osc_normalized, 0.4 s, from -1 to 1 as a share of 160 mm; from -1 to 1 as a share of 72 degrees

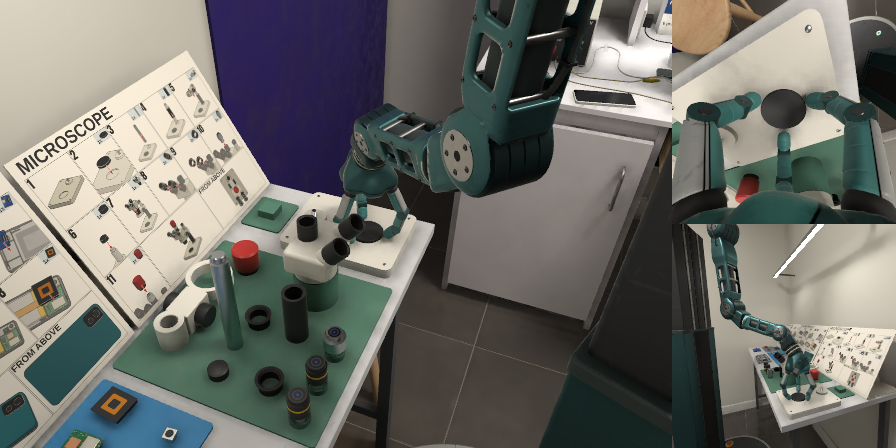R 378 -140 31, 0 0 -100, -81 58 0, 61, tips 0 -39 153, 33 19 152, -34 20 152. Base. Camera -138 462 677, 55 -55 -63, -72 -69 -1

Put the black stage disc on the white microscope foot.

[0.002, 0.002, 0.092, 0.000, 0.000, 0.003, 0.13, 0.000, 0.000, 0.000, 0.006, 0.004, 0.000, -0.006, 0.001, 0.000, 0.000, 0.000, 0.000]
